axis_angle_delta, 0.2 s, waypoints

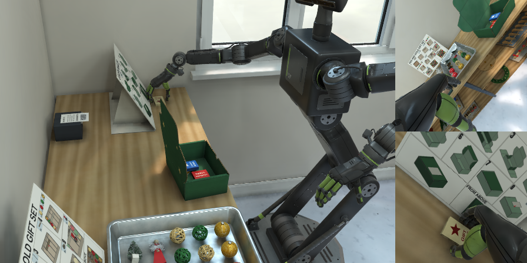R 535 -537 819, 1 0 -100, 100 4 1, 60, tips 15 9 124, 21 84 125, 4 84 125, -13 85 121, -27 87 109. L 174 540 993, 4 17 -98, -98 21 0, 96, tips 15 12 123, 21 -106 124, 4 -106 125, -13 -107 121, -28 -104 102. Base. Camera 802 1416 1791, -20 -84 -51, -98 22 2

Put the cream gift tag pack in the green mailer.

right position: 0.2 0.1 -0.5; rotation: -0.77 0.64 0.00 0.5; gripper: 6.2; thumb: 0.0 0.0 0.0; index: 0.0 0.1 0.0; middle: 0.0 0.3 0.0; ring: 0.0 0.0 0.0; little: 0.0 0.0 0.0
left position: 0.0 0.0 0.0; rotation: -0.98 0.22 -0.01 0.1; gripper: 9.6; thumb: 0.0 0.0 0.0; index: 0.0 0.0 0.0; middle: 0.0 0.0 0.0; ring: 0.0 0.1 0.0; little: 0.0 -0.1 0.0
